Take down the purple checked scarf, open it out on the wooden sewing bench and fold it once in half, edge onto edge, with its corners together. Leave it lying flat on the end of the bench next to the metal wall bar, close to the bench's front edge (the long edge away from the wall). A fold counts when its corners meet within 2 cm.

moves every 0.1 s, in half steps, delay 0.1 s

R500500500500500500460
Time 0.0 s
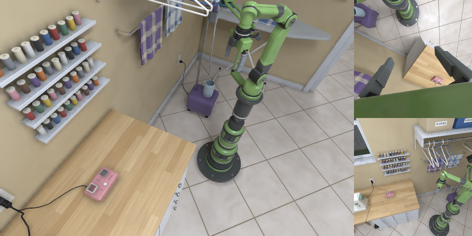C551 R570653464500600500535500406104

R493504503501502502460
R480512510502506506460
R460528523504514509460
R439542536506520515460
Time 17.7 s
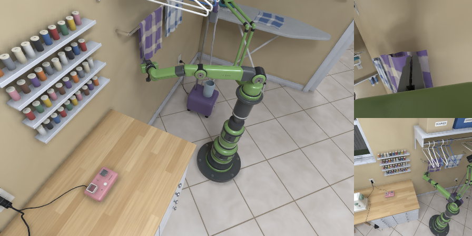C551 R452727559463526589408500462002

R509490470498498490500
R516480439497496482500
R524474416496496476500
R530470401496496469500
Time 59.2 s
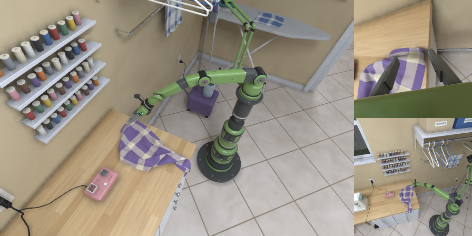C551 R442762458436576490513523596086

R549492404517490495500
R549500399518490497500
R547500400518490497500
R546506403517490499500
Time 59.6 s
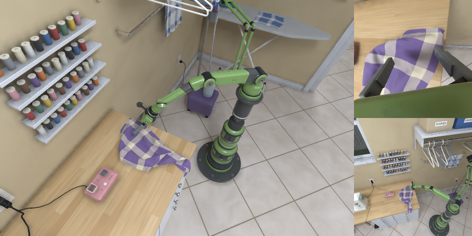C551 R452760439440580496508511599104

R543514411514490498500
R536528426512492497500
R524538444508494499500
R516546465
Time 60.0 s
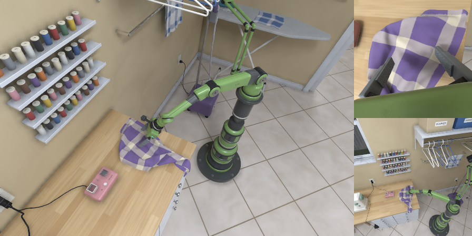C551 R460764422441581500502501600104

R508542482
R502532495
R501520497
R500508500
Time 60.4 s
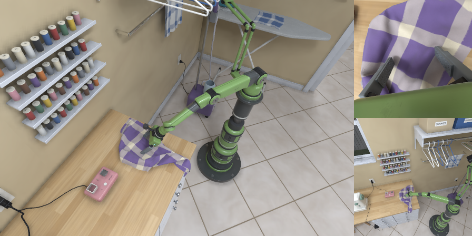C551 R461771419440580501501500600104

hold
hold
R510506498
R521506493
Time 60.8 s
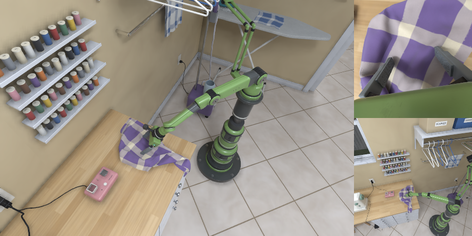C551 R461771418440580501501500600104

R540506486498496496500
R554506480500496496500
R566508477500494494500
R571508473500494494500
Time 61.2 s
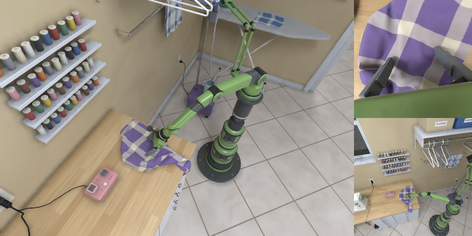C551 R471771414441581499498500600104

R574508476500494494500
R575508473500494496500
R574508476500494494500
R574508474500494494500
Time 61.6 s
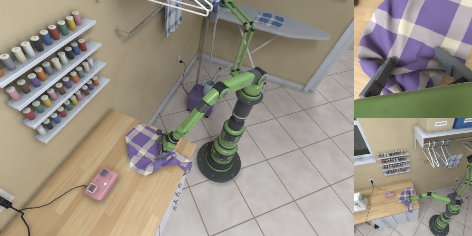C551 R484771409443582496493500600104

R574508476500494494500
R574506476500494494500
R574508476500494494500
R574508474500494494500
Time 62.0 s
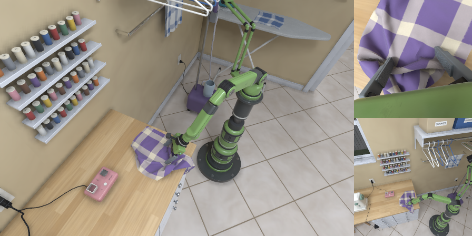C551 R498772404445584494489500599104

R570506475500496494500
R564506478500496496500
R550506484500496496500
R535506490
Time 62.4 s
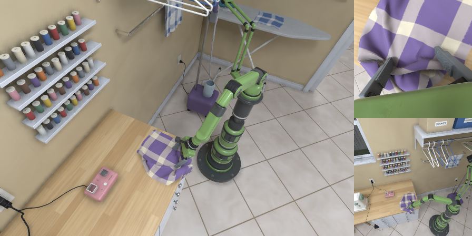C551 R510772399447585493486500599104

R518506497
hold
hold
hold
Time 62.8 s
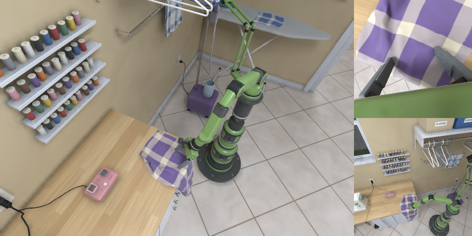C551 R512772398448585493486500599104

hold
hold
hold
hold
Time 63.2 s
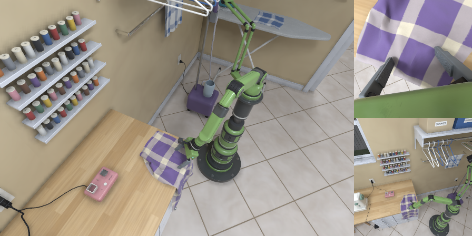C551 R512772398448585492486500599104

hold
hold
hold
hold
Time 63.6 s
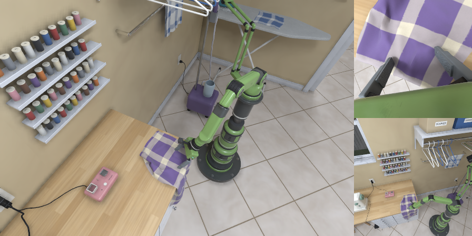C551 R512772398448585492486500599104

hold
hold
hold
hold
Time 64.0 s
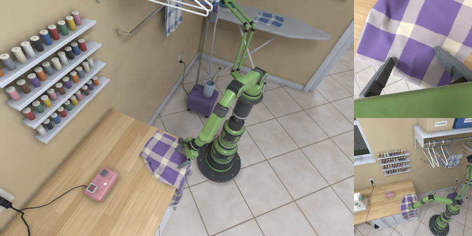C551 R512772398448585492486500599104

hold
hold
hold
hold
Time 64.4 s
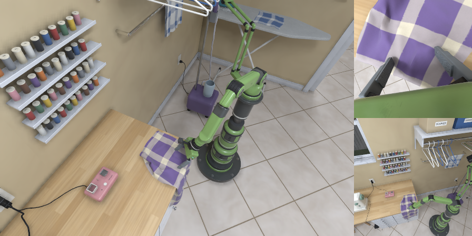C551 R512772398448585492486500599104

hold
hold
hold
hold
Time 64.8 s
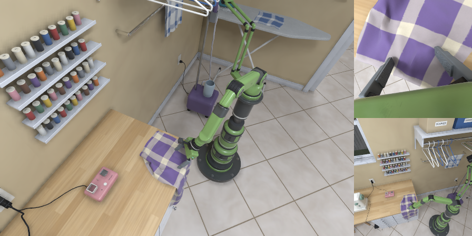C551 R512772398448585492486500599104

hold
hold
hold
hold
R506506508
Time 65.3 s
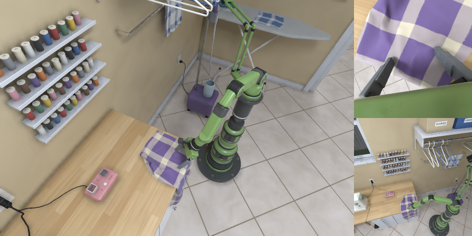C551 R512772398448585492486500599104

R509506516
R514506529
R519506540
R519506546
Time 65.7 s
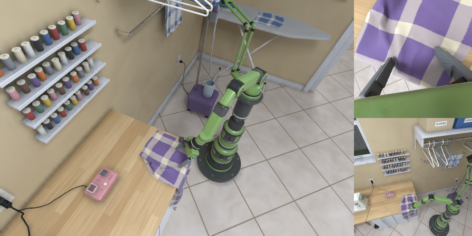C551 R514772402448585492485500599104

R518506544
R515506537
R511506526
R506506515
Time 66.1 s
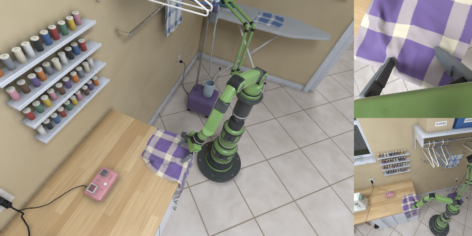C551 R517772409448585492485500599104

hold
hold
hold
hold
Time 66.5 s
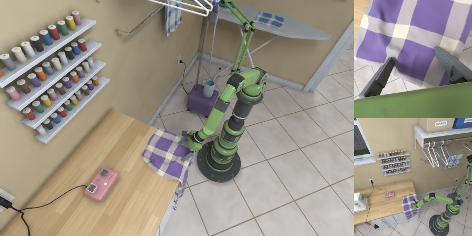C551 R517772410448585492485500599104

hold
hold
hold
hold
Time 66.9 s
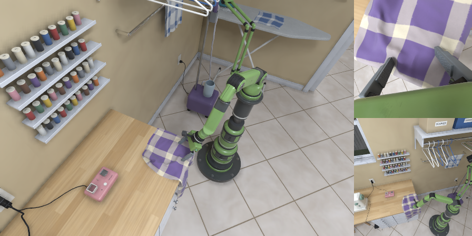C551 R517772410448585492485500599104

hold
R495506504
R484506504
R467506503500504500500
R453506502500506500500
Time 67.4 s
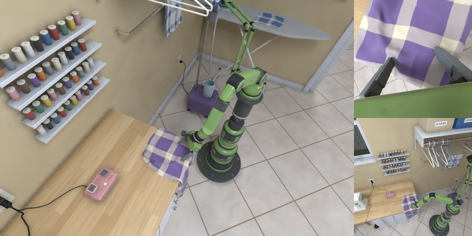C551 R515772410448585493486500599104

R444506502499506503500
R440506501499506503500
R436506503499506503500
R438506506499506503500
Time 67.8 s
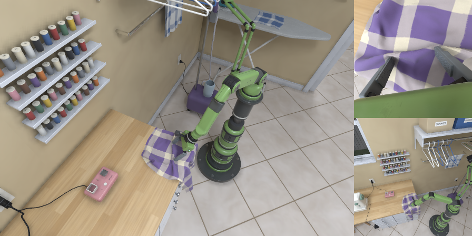C551 R504772410446584495490500600104

R441506509499504503500
R446506512499504503500
R457506511
R472506510501502502500
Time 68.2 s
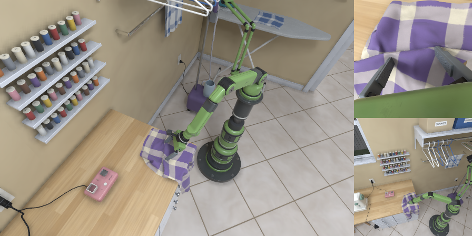C551 R493771411444583496493500600104

R485506506
hold
hold
hold
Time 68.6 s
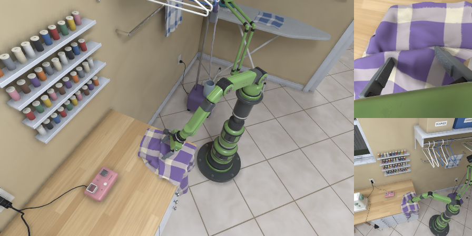C551 R491771412443582496493500600104

hold
hold
hold
hold
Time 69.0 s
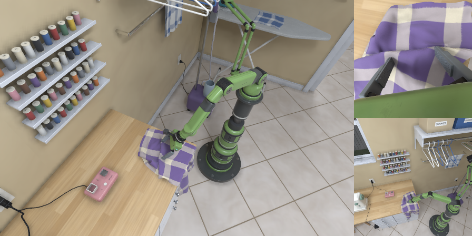C551 R490771412443582496493500600104

hold
hold
hold
R493506505
R484506509500502500500
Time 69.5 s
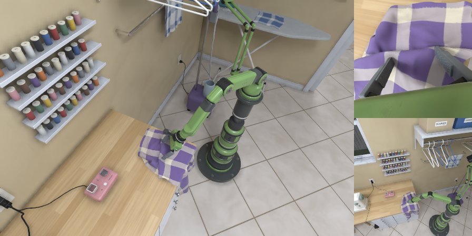C551 R490771412443582496493500600104

R472506516
R462506522500500500500
R450506525
R444506528499500503500
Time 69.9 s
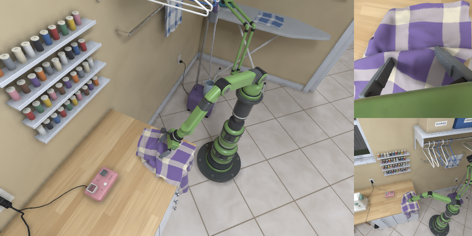C551 R484771414443582496494500600104

R442506528
R442506528
R448506526501500502500
R454506524
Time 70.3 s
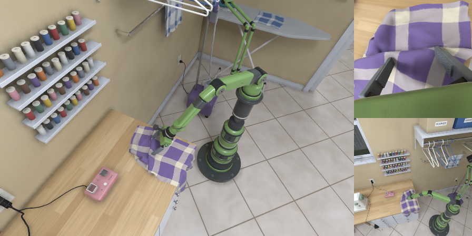C551 R473771419442581496494500600104

R465506519
R476506514
R488506507
hold
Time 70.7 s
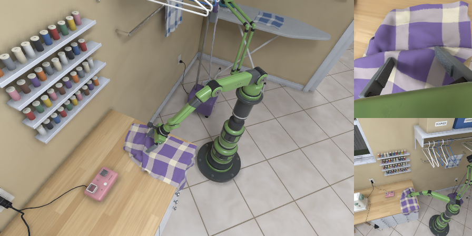C551 R467771422441581496494500600104

hold
hold
hold
R500506504500500500500
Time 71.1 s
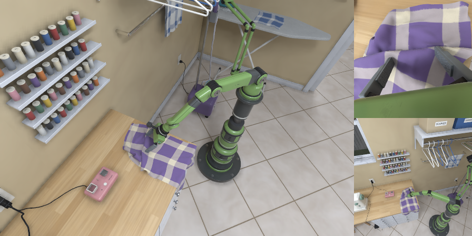C551 R466771422441581496494500600104

hold
hold
hold
hold
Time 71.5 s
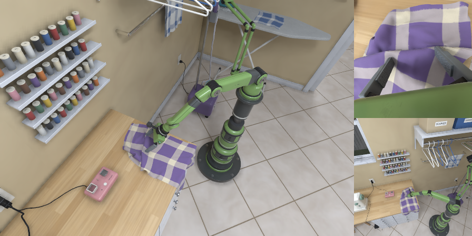C551 R466771422441580496493500600104

hold
hold
hold
R494506507500502500500
R485506511499500503500
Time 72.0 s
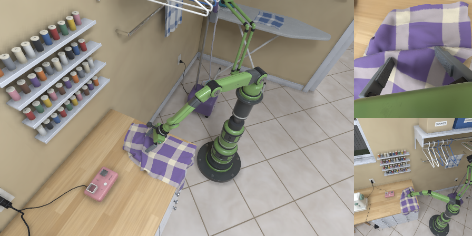C551 R466771422440580496494500600104

R470506517500500504500
R459506521499498507500
R452506524499498509500
R447506529498498512500
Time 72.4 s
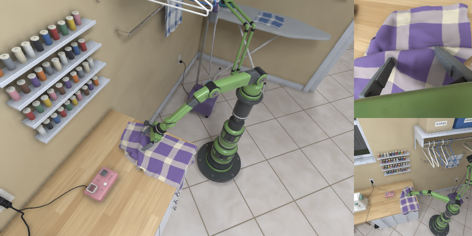C551 R458771426436577495492500600104

R445506529499498513500
R443506530499498518500
R446506527497498519500
R452506524498498520500
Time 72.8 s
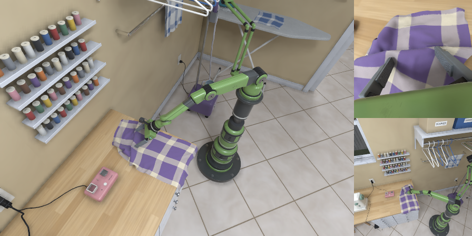C551 R447771430428569493491500600104

R464506522498500516500
R478506514498500512500
R489506509
hold
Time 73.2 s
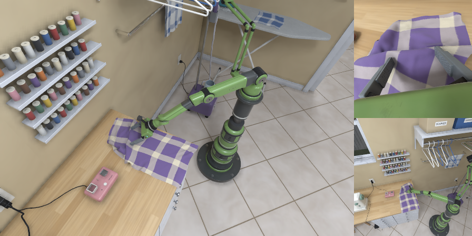C551 R442771433422562492490500600104

hold
hold
R508494499500500496500
R518482492500500489500
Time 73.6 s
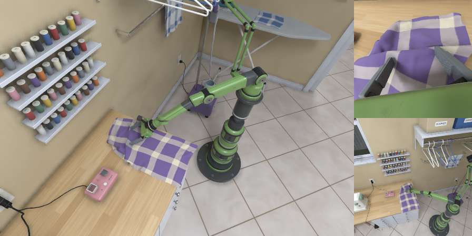C551 R442771433423563493491500600104

R535468475501498482500
R551466457503498477500
R567480442503496477500
R570502438502496478500
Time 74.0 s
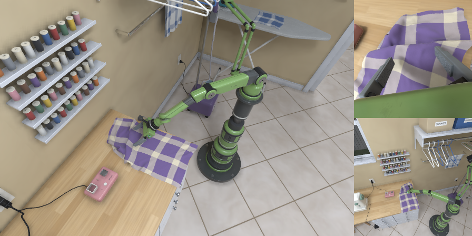C551 R451765425432573493489500599104

R557524450502496484500
R538534467
R518534486
R506524493
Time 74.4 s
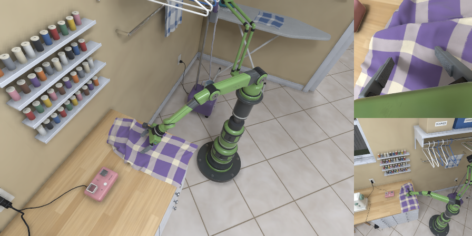C551 R460771418437578492487499599104

R500512500
R501506502499500498500
hold
hold
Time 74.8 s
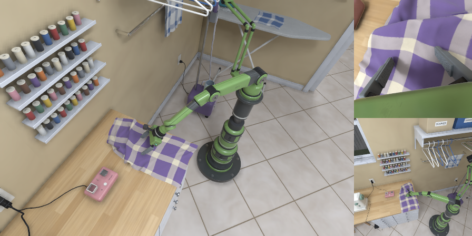C551 R460771417437577492487500599104

hold
R495506504499500503500
R489506505499502507500
R477506507499504513500
R468506507497506519500
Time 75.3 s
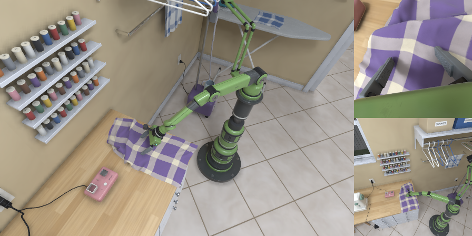C551 R458771418434575492488500599104

R463506509496506521500
R463506509498506522500
R471506508499504518500
R481506506498502512500
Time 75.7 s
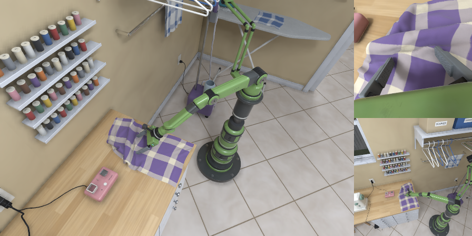C551 R451771419424564494492500600104

hold
hold
hold
hold
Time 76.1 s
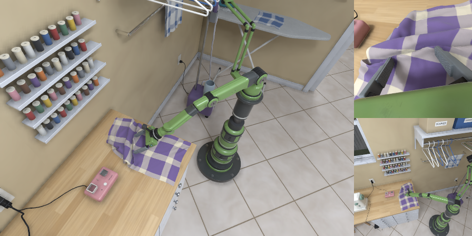C551 R449771419421561494492500600104

R504496505500502496500
R508484508500502494500
R510466518500504489500
R507454532501506487500
R500458556501510487500
